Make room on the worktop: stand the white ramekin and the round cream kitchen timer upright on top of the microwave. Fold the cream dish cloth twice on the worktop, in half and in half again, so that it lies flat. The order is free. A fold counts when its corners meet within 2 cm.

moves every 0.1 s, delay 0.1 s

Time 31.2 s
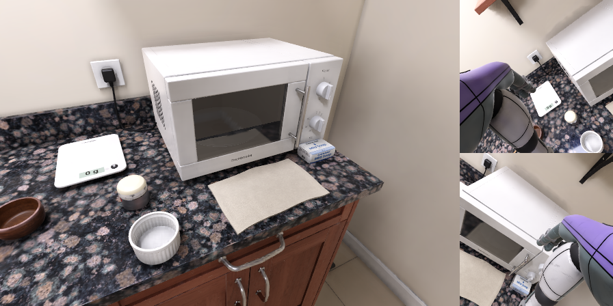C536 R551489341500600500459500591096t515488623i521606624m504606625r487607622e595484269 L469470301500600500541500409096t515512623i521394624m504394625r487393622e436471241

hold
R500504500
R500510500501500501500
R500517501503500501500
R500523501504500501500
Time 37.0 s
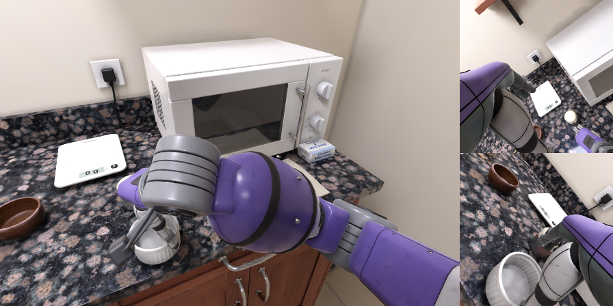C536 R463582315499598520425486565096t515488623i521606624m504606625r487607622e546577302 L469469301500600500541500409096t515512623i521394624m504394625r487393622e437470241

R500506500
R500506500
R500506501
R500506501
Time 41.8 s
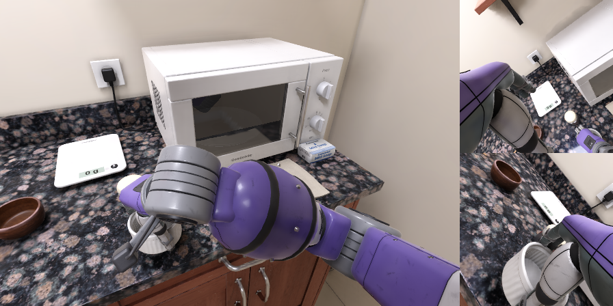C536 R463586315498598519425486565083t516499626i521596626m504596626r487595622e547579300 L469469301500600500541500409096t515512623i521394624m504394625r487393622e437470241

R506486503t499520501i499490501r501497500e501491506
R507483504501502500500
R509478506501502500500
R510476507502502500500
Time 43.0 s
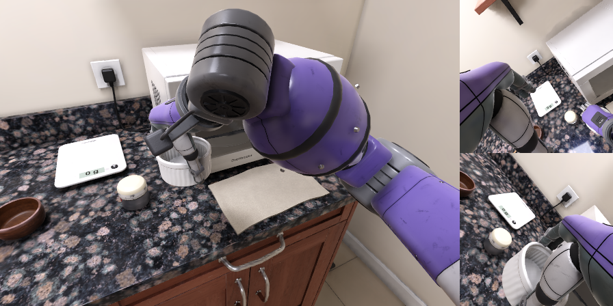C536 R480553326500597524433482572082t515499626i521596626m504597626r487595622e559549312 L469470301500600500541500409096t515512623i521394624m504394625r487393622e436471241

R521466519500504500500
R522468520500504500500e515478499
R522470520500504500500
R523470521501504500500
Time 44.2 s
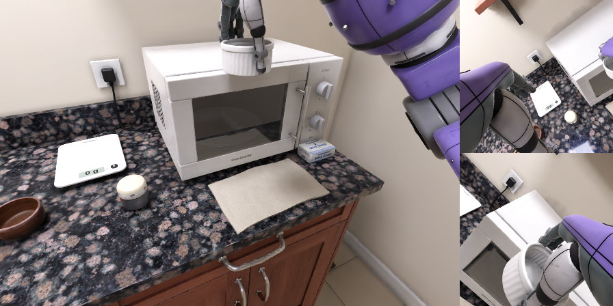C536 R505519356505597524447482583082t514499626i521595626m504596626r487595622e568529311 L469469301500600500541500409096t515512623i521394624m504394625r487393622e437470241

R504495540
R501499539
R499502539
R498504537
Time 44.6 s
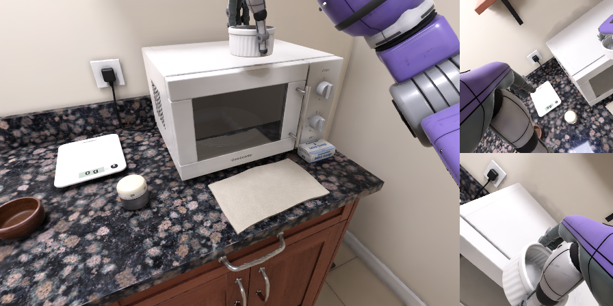C536 R508517375506597523450483585082t515499626i521595626m504597626r487595622e560525313 L469469301500600500541500409096t515512623i521394624m504394625r487393622e437470241

R496505533
R494506530502500500500
R493507525
R494506521t500518501i500493501m500495501r501496500
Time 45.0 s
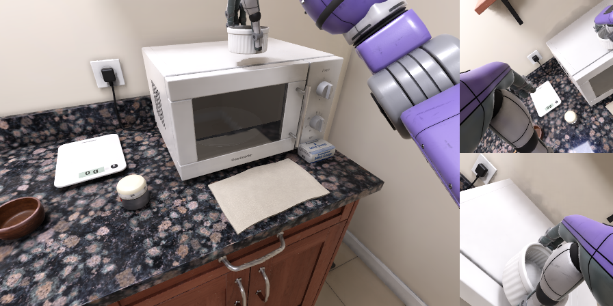C536 R506519389506597523450483585082t514499626i521595626m504597626r487595622e553523314 L469469300500600500541500409096t515512623i521394624m504394625r487393622e437470241

R494505516
R495504511
hold
R499500501
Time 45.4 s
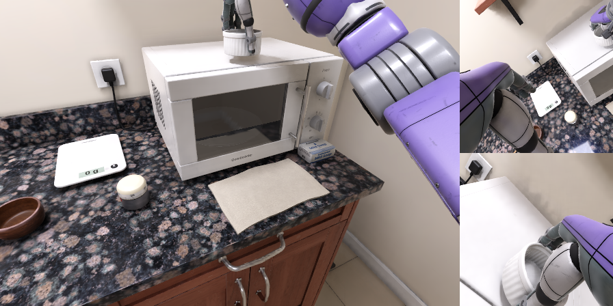C536 R504522395506597524451482585082t515499625i521595626m504596627r487595622e549522314 L469469300500600500541500409096t515512623i521394624m504394625r487393622e437470241

R500500500
hold
hold
R499501502
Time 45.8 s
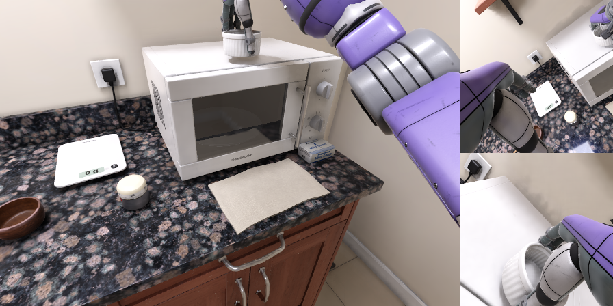C536 R504522395506597524450482585082t515499625i521595626m504596627r487595622e549522314 L469469301500600500541500409096t515512623i521394624m504394625r487393622e437470241

R498502503
R498503504
R498503503
R498503503
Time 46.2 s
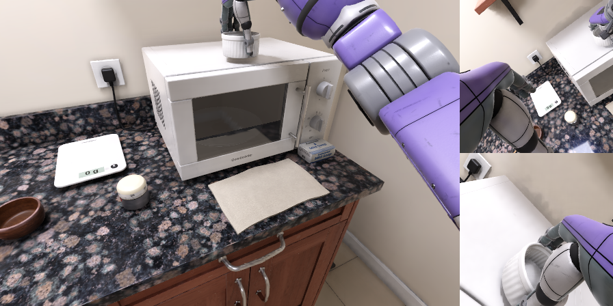C536 R503523397506597524450482585082t515499625i521595626m504596627r487595622e548522314 L469469301500600500541500409096t515512623i521394624m504394625r487393622e437470241

R499503503
R499503503
R499503501
R499503500
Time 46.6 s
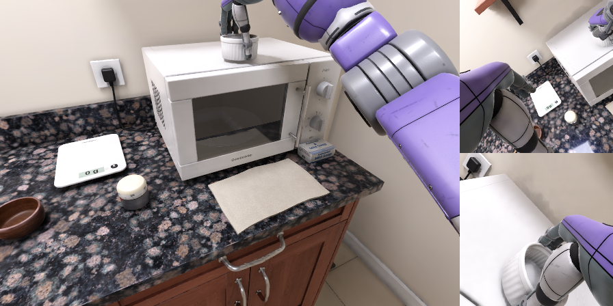C536 R503525398506597524450482585082t515499625i521595626m504596627r487595622e547522315 L469469301500600500541500409096t515512623i521394624m504394625r487393622e437470241

R500502500
R500502500
R500502500
R500502500
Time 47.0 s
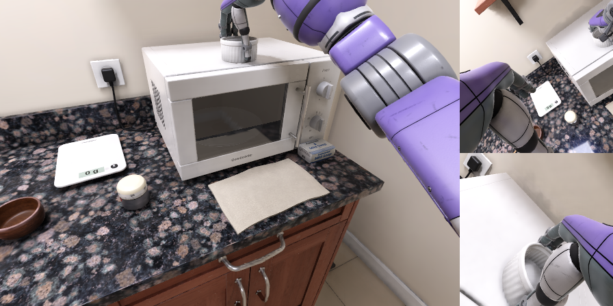C536 R503526398506597524450482585082t515499625i521595626m504596627r487595622e548523315 L469469301500600500541500409096t515512623i521394624m504394625r487393622e437470241

R500503500
R500504500
R500499500
Rt500519501i499492501m500494500r501495501
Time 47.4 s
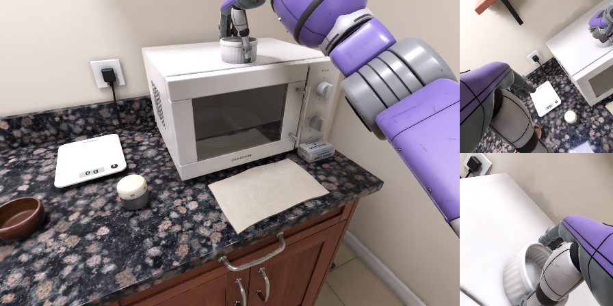C536 R503526398506597524451481585082t515499626i521596626m504597627r487595622e548524315 L469469301500600500541500409096t515512623i521394624m504394625r487393622e437471241

hold
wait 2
R500500500
hold
R500501500
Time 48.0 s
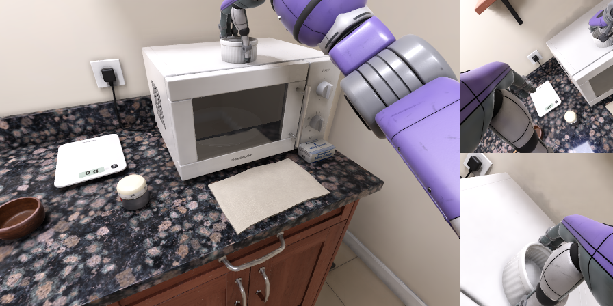C536 R503526398506597524450482585081t515499626i521595626m503596627r487595622e548523315 L469469300500600500541500409096t515512623i521394624m504394625r487393622e437470241

R500502500
hold
hold
hold
R500500500
hold
hold
hold
R500499500
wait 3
R500500500t499514501i499494501m501496500r500497500
Rt500505500i500498500m500498500r500499500
Rt500499500i500501500m500501500r500501500
Rt500499500m500502500r500502500
Rt500499500i500502500m500502500r500502500
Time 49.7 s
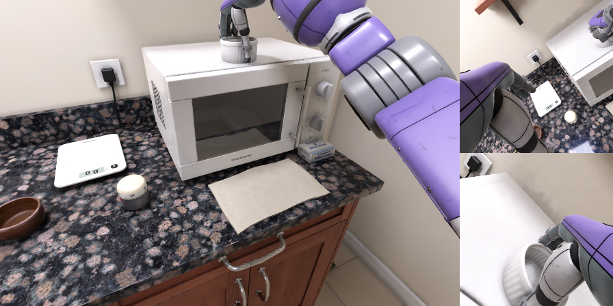C536 R503526398506597524450482585083t515498625i521596626m504597627r487595622e548524315 L469469301500600500541500409096t515512623i521394624m504394625r487393622e437470241

Rt500499500i500502500m500503500r500503500
Rt500495499i500506500m500506500r500507500
Rt500492498i500507498m500506499r501508500
Ri500506499m500505499r501507499
hold
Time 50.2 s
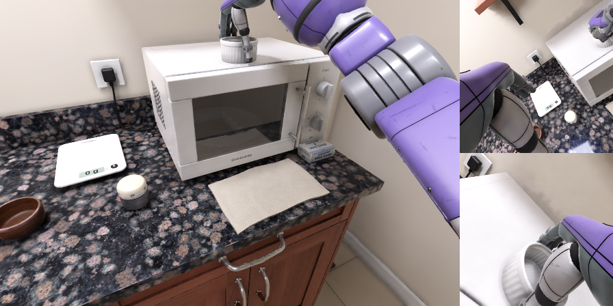C536 R503526398506597524450482585096t515490624i521605624m503604626r488605622e548523315 L469469301500600500541500409096t515512623i521394624m504394625r487393622e437470241

hold
Rt500499500m501501500r500501500
Rt500499500
hold
hold
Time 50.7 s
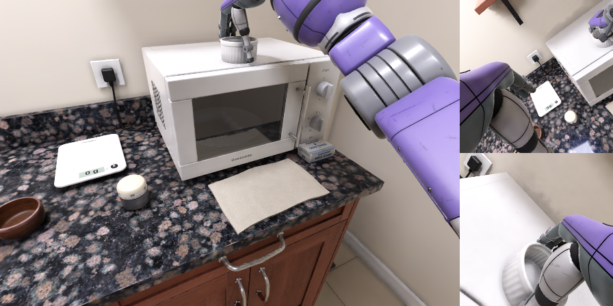C536 R503526398506597524450482585096t515488623i521606624m504606626r488607622e548523315 L469469301500600500541500409096t515512623i521394624m504394625r487393622e437470241

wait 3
R501496500
R501491500
R501485500
R501481499
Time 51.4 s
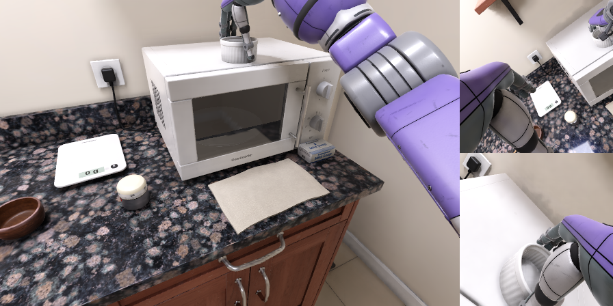C536 R503524398506597524451482585096t515488623i521606624m504606626r488607622e546521314 L469469300500600500541500409096t515512623i521394624m504394625r487393622e437470241

R502481493
R504483485
R506487473
R506491463i500499500
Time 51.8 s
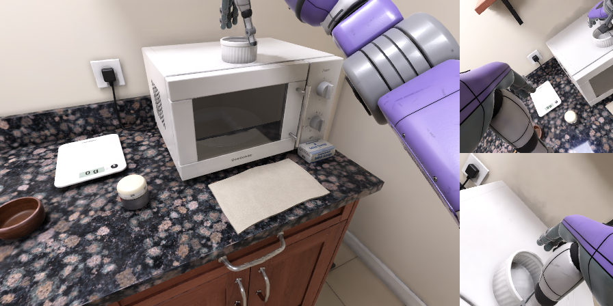C536 R504516394506597524451481585096t515488623i521606624m504606626r488607622e549519314 L469469301500600500541500409096t515512623i521394624m504394625r487393622e437470241

R502497457
R496501456499499500500t500502501i500499501m500498500r500498500
R490503455499497500500
R486504455498496500500i500498501r500498500e510507499
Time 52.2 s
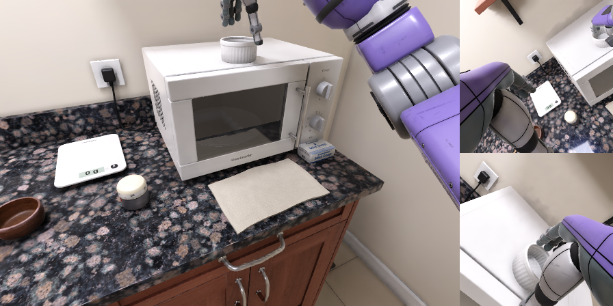C536 R504514378505597525450481585096t515488623i521605624m504606626r488606622e557524314 L469469301500600500541500409096t515512623i521394624m504394625r487393622e437471241

R482506456498496500500t500504501i500496501m499500500r500498500
R480507457498496500500t500509502i500493501m500498500r500498500
R477508460498496500500t500502501i499500500m500501500r500498500e496502501
R476509465498495500500t500506502i500499501m500498500r500498500e498497500
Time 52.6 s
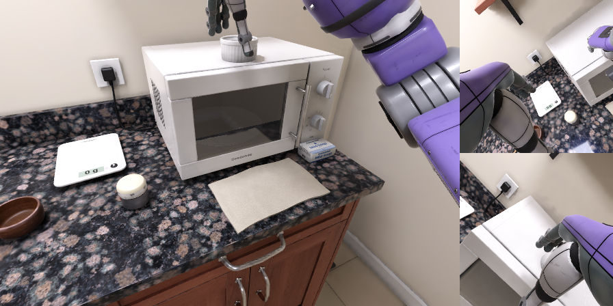C536 R497516359504597525446481582094t515493624i521600626m504604626r488603622e559527314 L469469300500600500541500409096t515512623i521394624m504394625r487393622e437470241

R474510471498495500500t500498499i500502499
R472512474498495501500t499500500i500499500m500500499r500498500e491498501
R470519477498495500500t500506501i500495501m500498500
R469523478498495500500t500500499i500498500m500496500r500497500
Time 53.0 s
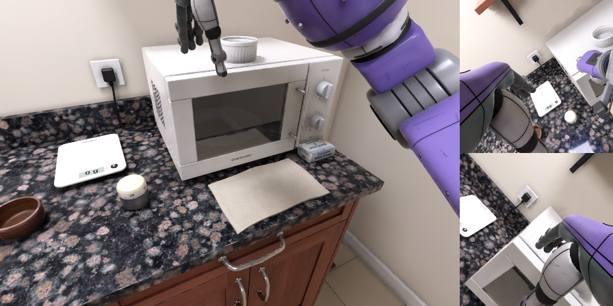C536 R485522345502597523440483578091t515495625i521600626m504603625r488601622e555527314 L469469300500600500541500409096t515512623i521394624m504394625r487393622e436470241

R467528478498494500500t500502500m500498500
R468529479499494500500t500506500i500497500m500498500
R470531481499495500500t500498500i500502500e486513501
R473530485499496501500t500505500i500498500m500497500
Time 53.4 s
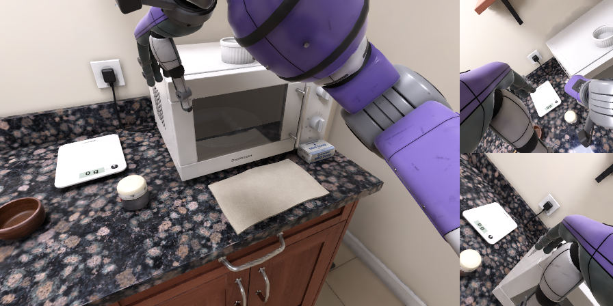C536 R471534336501598521433485573082t515501626i521596626m504600625r488598622e548534315 L469470301500600500541500409096t515512623i521394624m504394625r487393622e436471241

R476530489499497501500t500495499i500502499m500498500
R478532493500498500500t500502500i500499500m500499500
R478533499500498500500t500495499i500502499
R477533505
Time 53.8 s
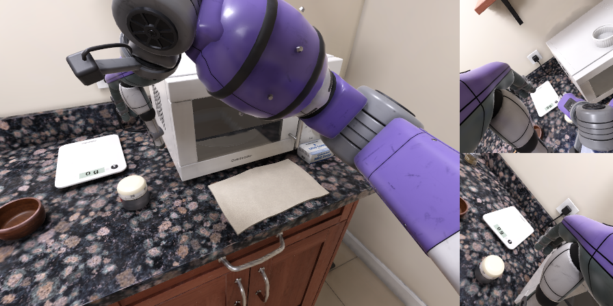C536 R460548332500598521431485570083t515500625i521597626m504598625r488598622e543541315 L469470301500600500541500409096t515512623i521394624m504394625r487393622e436471241

R478534510500499500500
R479535513500499500500
R481531515
R483529515501499501500
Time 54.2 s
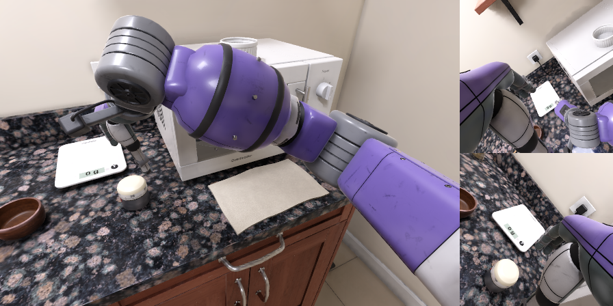C536 R452561336500598520429486569086t515496624i521597625m504598625r488598622e539546314 L469470301500600500541500409096t515512623i521394624m504394625r487393622e436471241

R487524514
R491519512e497506499
R493515509500500500500
R495511507
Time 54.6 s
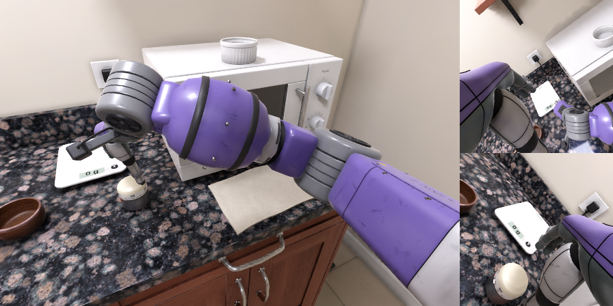C536 R446572342499598521429485569086t515496624i521597625m504598625r488598622e536551313 L469470301500600500541500409096t515512623i521394624m504394625r487393622e436471241

R497506503
hold
hold
hold
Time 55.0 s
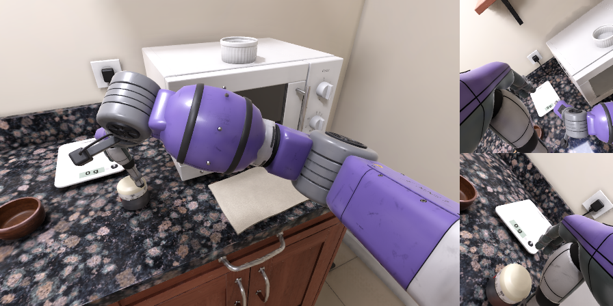C536 R444574343499598520429485569086t515496624i521597625m504598625r488598622e535552313 L469470301500600500541500409096t515512623i521394624m504394625r487393622e436471241

R500501501
R500504501
R500505500
R500506500
R499506500
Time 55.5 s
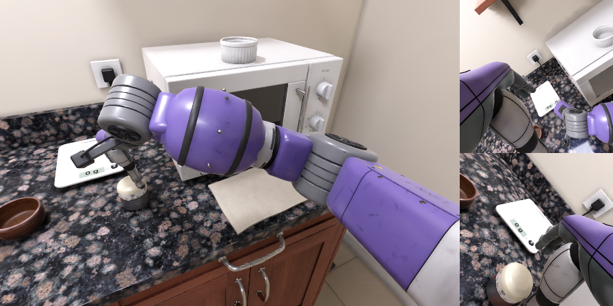C536 R444576343499598520429485569086t515496624i521597625m504598625r488598622e535553313 L469470301500600500541500409096t515512623i521394624m504394625r487393622e436471241

R499506501
R499505501
R499505501
R499506501
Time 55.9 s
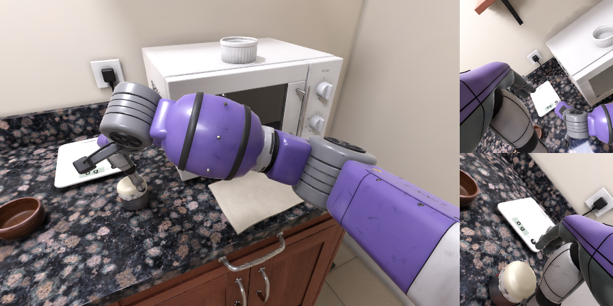C536 R444578344499598520429485569086t515496624i521597625m504598625r488598622e535554312 L469470301500600500541500409096t515512623i521394624m504394625r487393622e436471241

R499506501
R499505500
R499505500
R499506500
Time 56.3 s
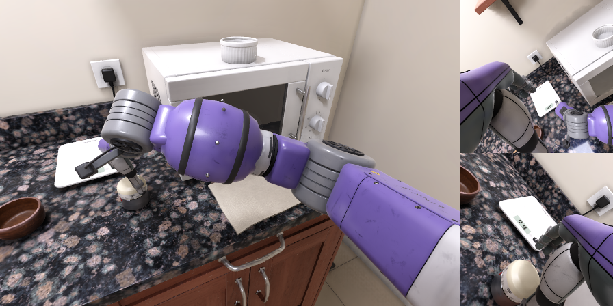C536 R444581344499598521429485569086t515496624i521597625m504598625r488598622e535555312 L469470301500600500541500409096t515512623i521394624m504394625r487393622e436471241

R499506500
R500506500
R500506500
R500506500
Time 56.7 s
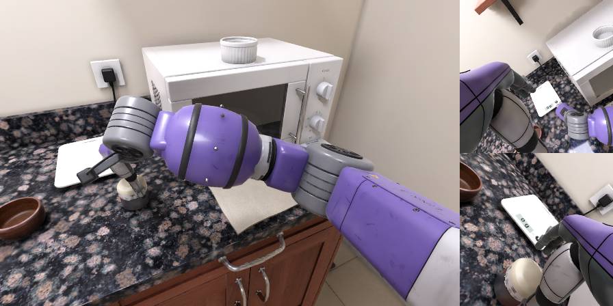C536 R443583344499598520429485569086t515496624i521597625m504598625r488598622e535557311 L469470301500600500541500409096t515512623i521394624m504394625r487393622e436471241

R500505500
R500506500
R500506500
R500506500
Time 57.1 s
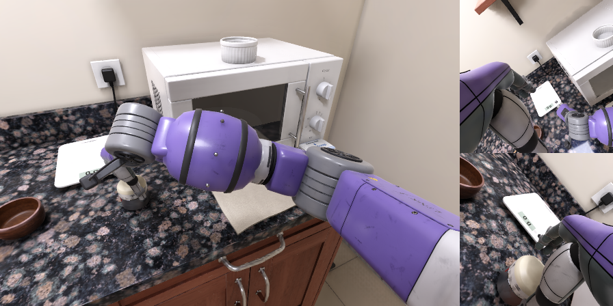C536 R443586344499598520429485569086t515496624i521597625m504598625r488598622e535558311 L469470301500600500541500409096t515512623i521394624m504394625r487393622e436471241

R500506500
R500506500
R500506501
R500506501
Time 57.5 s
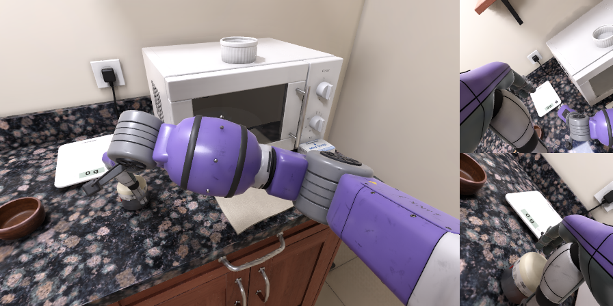C536 R443588344499598520429485569086t515496624i521597625m504598625r488598622e535559311 L469470301500600500541500409096t515512623i521394624m504394625r487393622e436471241

R500506500
R500506500
R500506500
R500505500
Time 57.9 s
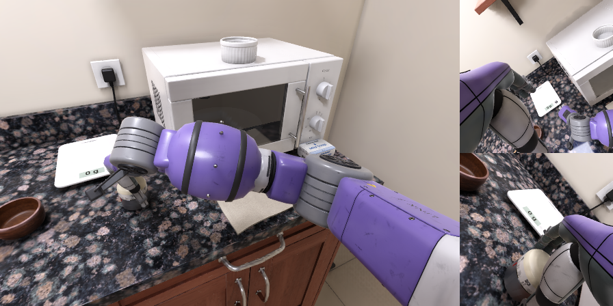C536 R443591344499598520429485569086t515496624i521597625m504598625r488598622e536561310 L469470301500600500541500409096t515512623i521394624m504394625r487393622e436471241

R500505500
R500506500
R500506500
R500506500e502500501
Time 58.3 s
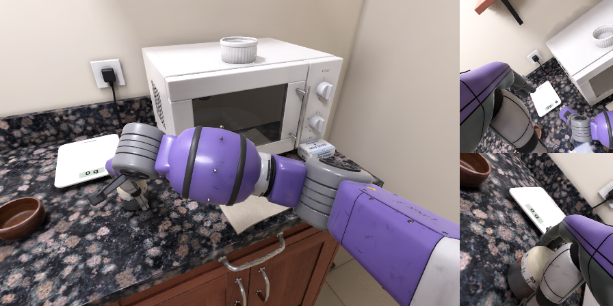C536 R443593344499598520429485569086t515496624i521597625m504598625r488598622e536562310 L469470301500600500541500409096t515512623i521394624m504394625r487393622e436471241

R500505500
R500505500
R500505500
R500505500
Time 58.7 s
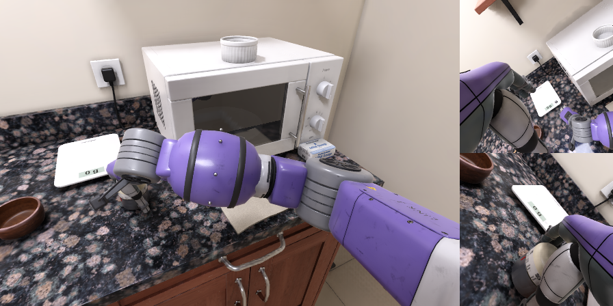C536 R443595344499598521429485569086t515496624i521597625m504598625r488598622e536562310 L469469300500600500541500409096t515512623i521394624m504394625r487393622e437470241

R500503500
hold
hold
Rt500504500i500495500m500496500r500496500
Rt500510500i500489500m500491500r500491500
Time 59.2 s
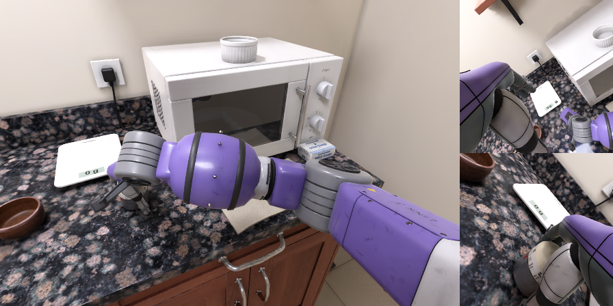C536 R443596344499598520429485569086t515496624i521596625m504597625r488597622e536562310 L469469300500600500541500409096t515512623i521394624m504394625r487393622e437470241

Rt500512500i500487500m500488500r500488500
Rt501513500i500487500m500488500r500488500
Rt501508500i500498500m500493500
Rt501504501i500499501m500502500
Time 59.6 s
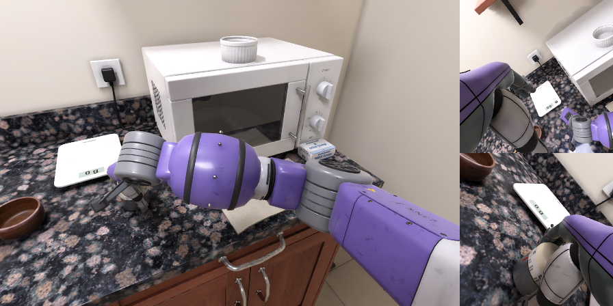C536 R443596344499598520429485569060t515508624i521582625m504584625r488583622e536562310 L469469300500600500541500409096t515512623i521394624m504394625r487393622e437470241

Rt501509500i500496500m500502499
Rt501516499i500490499m500499499
Rt501516499i500491499
Rt502520498i500486499m500492500r500497500
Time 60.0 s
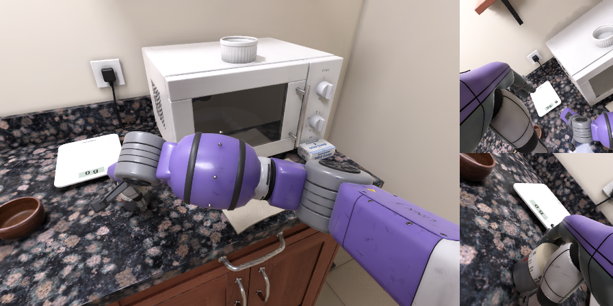C536 R443596344499598520429485569057t514512624i521582625m504585625r488582622e536562310 L469469301500600500541500409096t515512623i521394624m504394625r487393622e437470241

Rm500492500r500494500
Rt502520497i499485498
Rr500496500
hold
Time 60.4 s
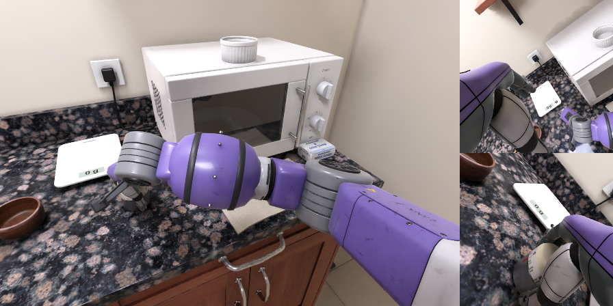C536 R443596344499598520429485569056t515511625i521581625m504583625r488578622e536562310 L469469300500600500541500409096t515512623i521394624m504394625r487393622e437470241

hold
R500496500
R500491500
R499485500
R500481499501500501500
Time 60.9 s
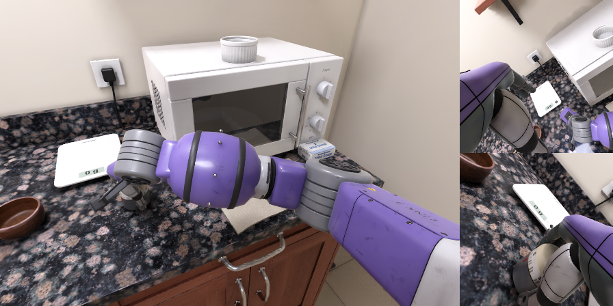C536 R443594344499598520429485569056t515511624i521580625m504583625r488577622e536561310 L469469301500600500541500409096t515512623i521394624m504394625r487393622e437470241

R501476499
R502472499
R503469497
R505465494e502482506
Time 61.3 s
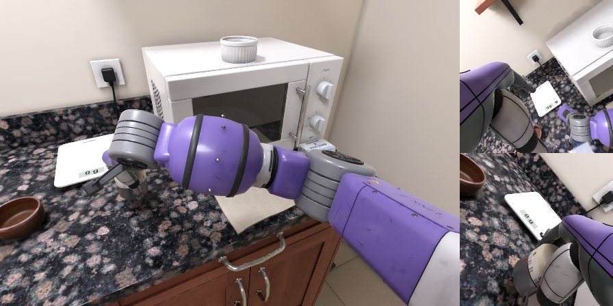C536 R444583344498598521429484569055t515511624i521580625m504583625r488577622e536556312 L469469301500600500541500409096t515512623i521394624m504394625r487393622e437470241

R510464491
R513462489500501500500t500521497r500498499
R515462488
R517461488499501500500
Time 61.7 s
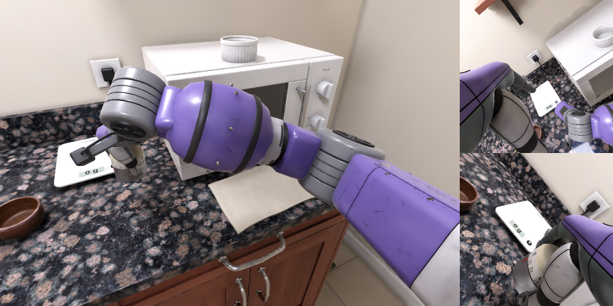C536 R448568339498598521430483569055t515511624i521580625m504583625r488577622e538549314 L469469300500600500541500409096t515512623i521394624m504394625r487393622e437470241

R518463489499502499500e507479504
R519463490
R518466495500502499500
R517467499500503500500
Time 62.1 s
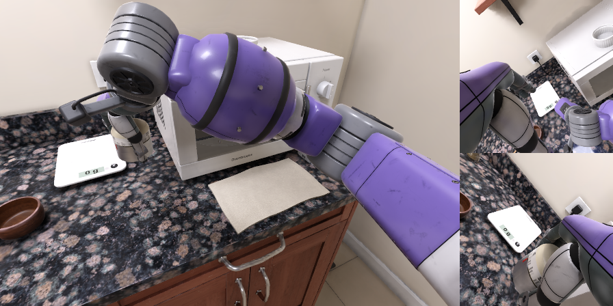C536 R455554335499598521431484570055t515511624i521580625m504583625r488577621e541543315 L469469300500600500541500409096t515512623i521394624m504394625r487393622e437470241

R517467504500503500500
R519467508499503499500
R522466511499503499500
R525466513500504500500t499521497i500487499
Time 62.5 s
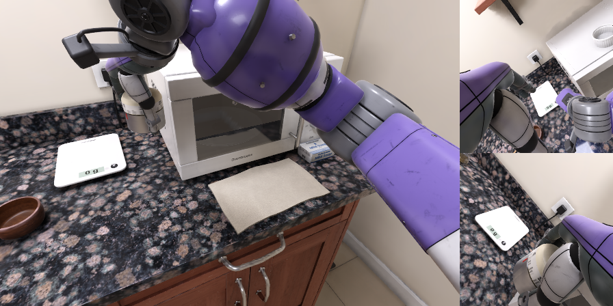C536 R464538337500598520434485574055t515511624i521580625m504583625r488577621e544533315 L469469300500600500541500409096t515512623i521394624m504394625r487393622e437470241

R528467517500505500500e516481499
R528472519500505500500
R527477520500506500500
R524485519500506500500
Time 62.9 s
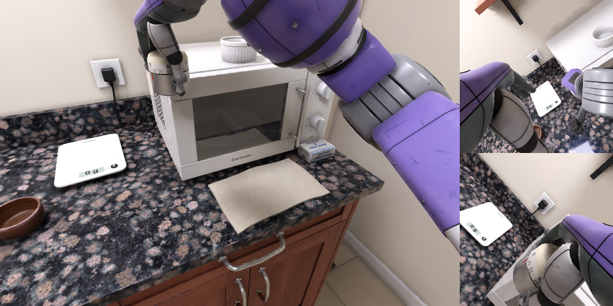C536 R475526343501598520439485577055t514511624i522580626m504583625r488577621e549528315 L469469300500600500541500409096t515512623i521394624m504394625r487393622e437470241

R518490523501507500500
R512493528501507500500
R505495536500508499500
R500496541500507499500
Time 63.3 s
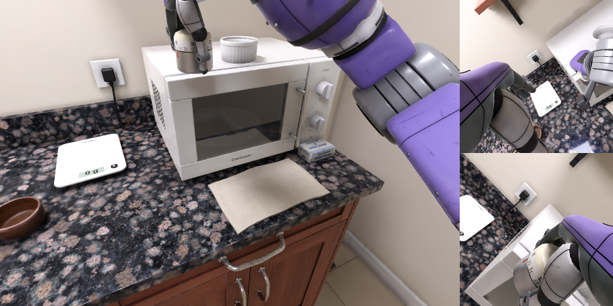C536 R483521355503598520448485584055t514511624i522580626m504583625r488577621e551524315 L469469300500600500541500409096t515512623i521394624m504394625r487393622e437470241

R495498540501505500500t501520497i499488498m500494498r501499500
R493500537
R492503532501501500500
R492505529
